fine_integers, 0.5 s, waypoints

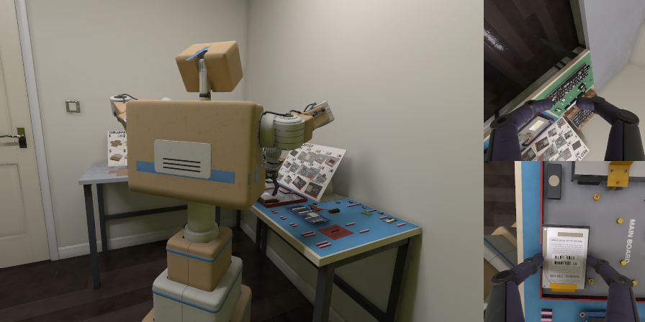R 371 -153 32, 12 13 -98, 70 -72 -1, 64, tips 0 -40 146, 0 40 146. L 491 315 213, 62 -17 -76, 77 31 56, 32, tips 0 25 130, 0 -24 130. Base. Camera -660 -365 400, 93 31 -19, 32 -95 4
37053,-15343,3174,-28346,-11453,-2462,6382,0,-4016,14578,0,4026,14619,49103,31547,21266,15059,19618,3457,3210,0,2471,13024,0,-2399,13048,0,0,0

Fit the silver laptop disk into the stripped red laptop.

37072,-15320,2781,-28302,-11425,-2378,4906,0,-2064,14196,0,1125,14025,49114,31569,21248,15068,19620,3468,3286,0,2511,13028,0,-2435,13092,-5,-16,8
